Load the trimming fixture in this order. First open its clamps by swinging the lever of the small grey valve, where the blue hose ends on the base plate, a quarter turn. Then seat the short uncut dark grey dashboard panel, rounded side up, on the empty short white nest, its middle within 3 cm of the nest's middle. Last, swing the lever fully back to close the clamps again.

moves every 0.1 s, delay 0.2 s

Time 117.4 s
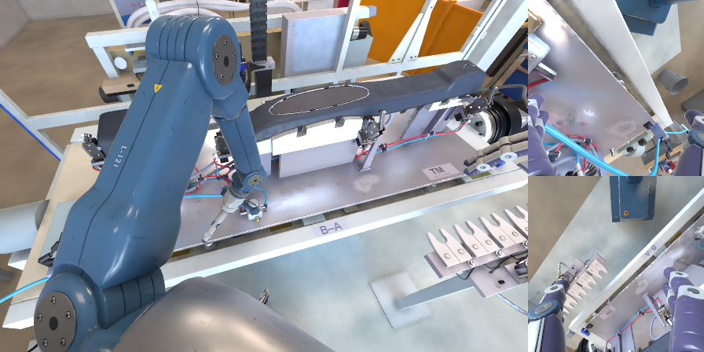C553 R607571305500600500413500550126t500425646i512574647m488574647e566497230 L466661336455588485465468412126t500597630i512404632m488405633e475530323

Li500498499
Li500498499m500499500
Lm500501500
Li500498498
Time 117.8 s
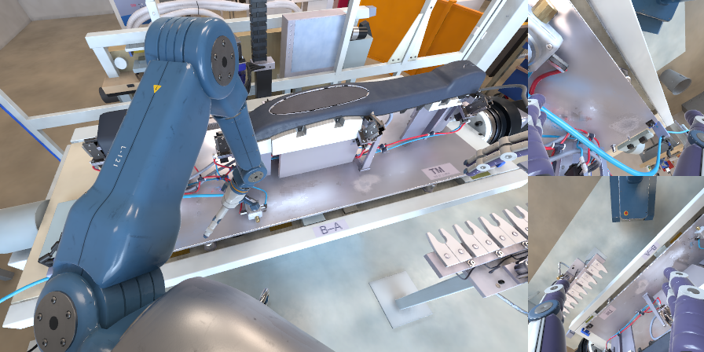C553 R607571305500600500413500550126t500425646i512574647m488574647e566497231 L465661339455588487466470411126t500597630i512405633m488403632e474531324

Lm500501500
L497500499
L497500500i500497498m500498499
hold
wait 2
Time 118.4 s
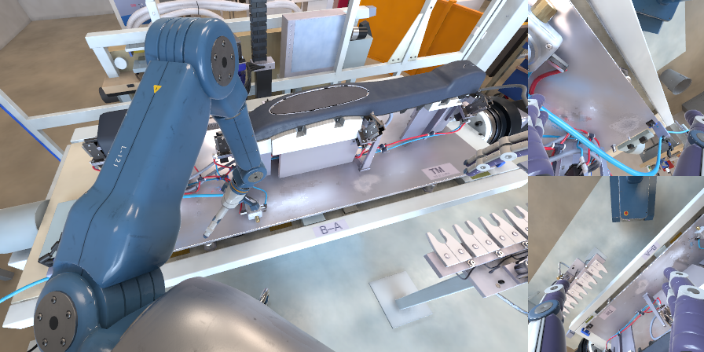C553 R607571305500600500413500550126t500425646i512574647m488574647e566497231 L465661340454588487466470411126t500597630i512405633m488404633e474531324

L496494493i500497497
L494487488i500496497
L495481487500500500500i500499499
L499479490499501499500i500499499
L508480492499501498500
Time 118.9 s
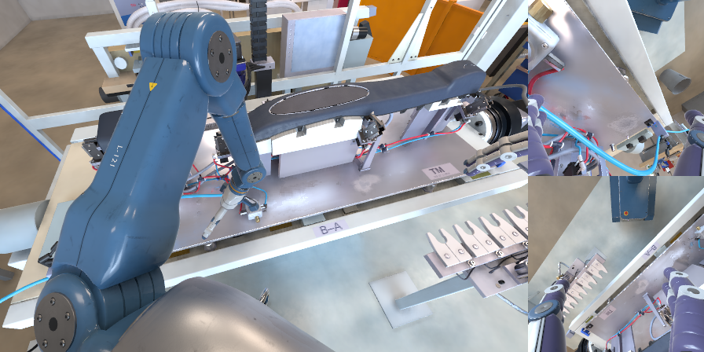C553 R607571305500600499413500550126t500425646i512574647m488574647e566497230 L465658337455588487466470411126t500597630i512404632m488403632e473528322

L518483493500500497500i500499500
L529487497500500495500i500499500
L538491500500500492500
L545495503500499491500i500501500
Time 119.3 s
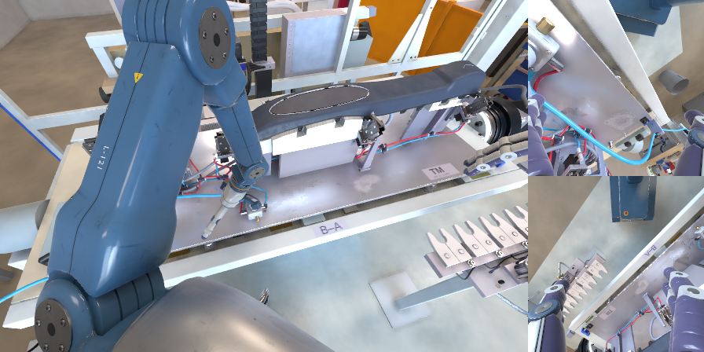C553 R607571305500600500413500550126t500425646i512574647m488574647e566497231 L468651335457589487464470412126t500597630i512404633m488403632e476521316

L549498506500499490500
L551500511500498489500
L549501514500498489500
L544501514500498490500
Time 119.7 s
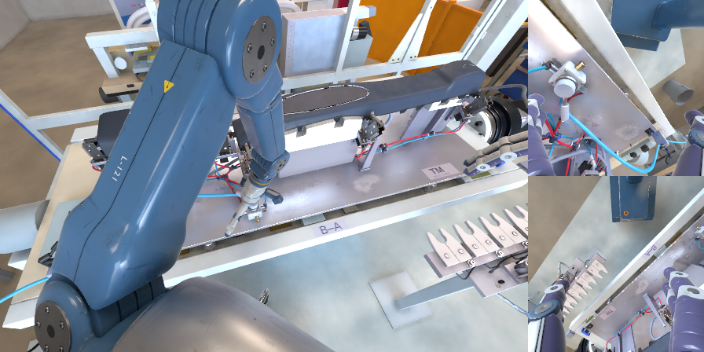C553 R607571305500600500413500550126t500425646i512574647m488574647e566497231 L487648336467594488462475411126t500597630i512404632m488403632e489519307

L538502512500499491500
L531501510500499492500
L525499508500499493500
L514498504
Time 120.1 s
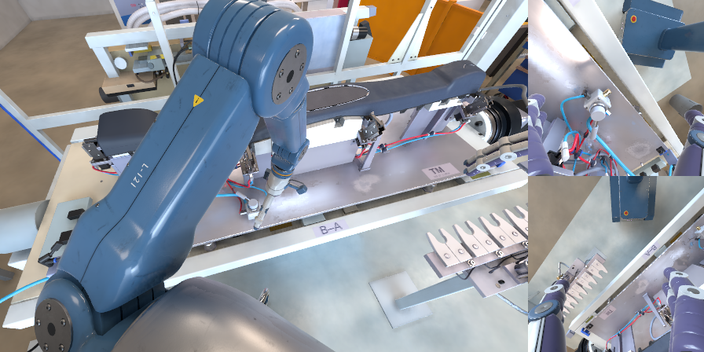C553 R607571305500600500413500550126t500425646i512574647m488574647e566497230 L506649342479597487461480410126t500597630i512405633m488403632e496523305

hold
hold
hold
hold
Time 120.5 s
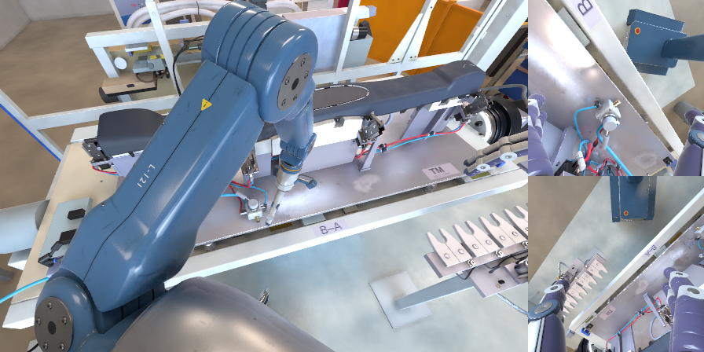C553 R607571305500600500413500550126t500425646i512574647m488574647e566497230 L513649345485598487461482410126t500597630i512405633m488403632e497524306

hold
L501499497
hold
hold
hold
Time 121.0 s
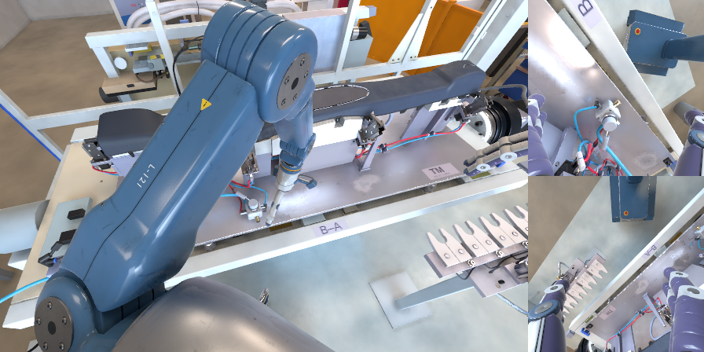C553 R607571305500600500413500550126t500425646i512574647m488574647e566497230 L513649345485598487461482410126t500597630i512405633m488403632e497524306

hold
hold
hold
hold
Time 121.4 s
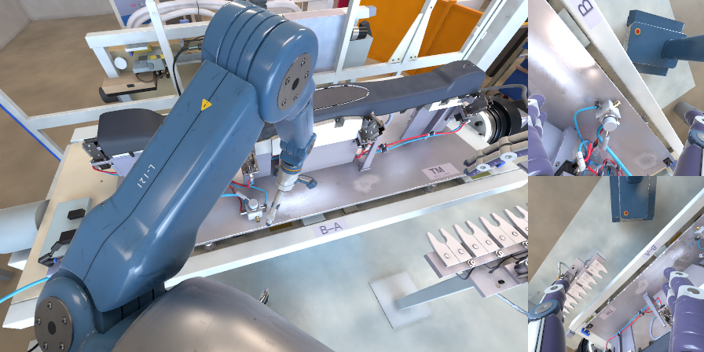C553 R607571305500600500413500550126t500425646i512574647m488574647e566497230 L513649345485598487461482410126t500597630i512405633m488403632e497524305

hold
hold
hold
hold
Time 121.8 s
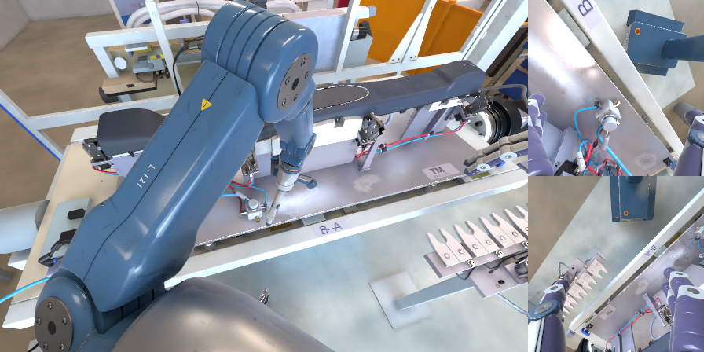C553 R607571305500600500413500550126t500425646i512574647m488574647e566497230 L513649345485598487461482410126t500597630i512405633m488403632e497524306

done
